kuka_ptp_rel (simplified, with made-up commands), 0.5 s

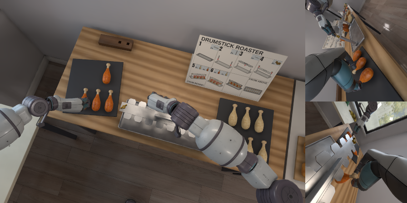R joints 92 35 -77 107 62 -51 -27, 733 63 189, 55 0 -83, 0 100 0, 9, tips 21 35 153, 24 73 155, 9 55 81. L joints -34 98 30 108 123 -26 -92, 629 463 89, 48 11 -87, -20 98 1, 31, tips 21 -23 153, 22 -94 155, 9 -54 93. Torso joints 506. Base. Camera 418 12 1216, 27 8 -96, 28 -96 0

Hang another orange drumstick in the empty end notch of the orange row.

R: PTP_REL {A1 -0.47, A2 0.12, A3 -0.14, A4 0.48, A5 -0.66, A6 0.08, A7 0.50}
R: GRIP(0.0)
L: PTP_REL {A1 -1.41, A2 0.68, A3 0.16, A4 -0.57, A5 1.59, A6 0.98, A7 -1.62}
